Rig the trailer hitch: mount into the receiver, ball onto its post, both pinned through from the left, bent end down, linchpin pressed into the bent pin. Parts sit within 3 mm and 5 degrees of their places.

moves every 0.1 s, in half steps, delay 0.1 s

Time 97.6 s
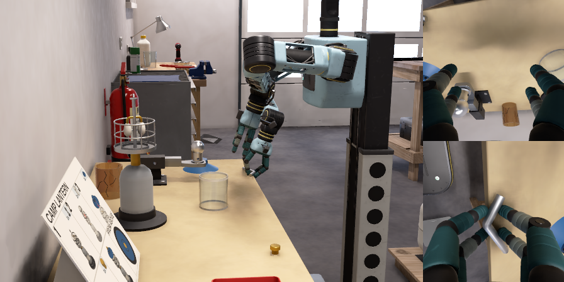C512 R541645787465594497407465492011t519486631i519513631m481513631r481487631e554564859 L527610741466594502494500400099t519558631i519443631m481443632r481557631e537525671

Ri500489495
Rt500506498i500491497m500492497r500510496
Ri500496499m500494498r500509497
Ri500494498r500508497
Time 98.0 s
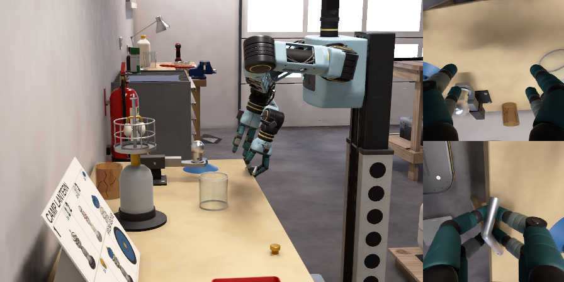C512 R542645787466594498406466492000t519491629i519505628m481505628r481492629e554564859 L527610741466594502494500400099t519558631i519443631m481443632r481557631e537525671

hold
Rr500508497
hold
Rt500505498m500494497
hold
R500498500
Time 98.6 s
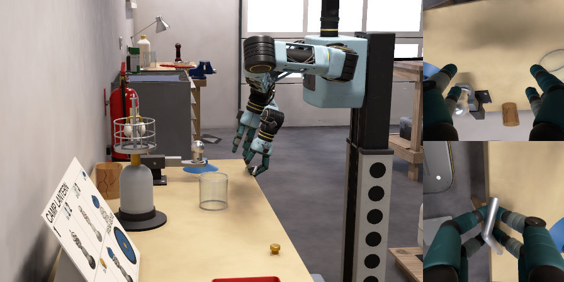C512 R542645787466594498406466492000t519491629i519504628m481505628r481492629e553564859 L527610741466594502494500400099t519558631i519443631m481443632r481557631e537525671

R499492499
R497488500504500501500r500509496
R496484499511500502500
R497486497517500502500t500500502i500502503m500506503r500495502
